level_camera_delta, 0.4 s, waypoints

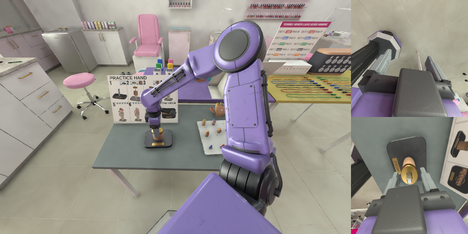R -98 499 401, 0 100 0, -7 0 100, 56. L -492 430 -191, 0 100 0, -75 0 66, 94. Head -42 45. Camera 588, 0 71 71, 100 0 0

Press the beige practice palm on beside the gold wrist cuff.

R500490499500500500499 L500500500
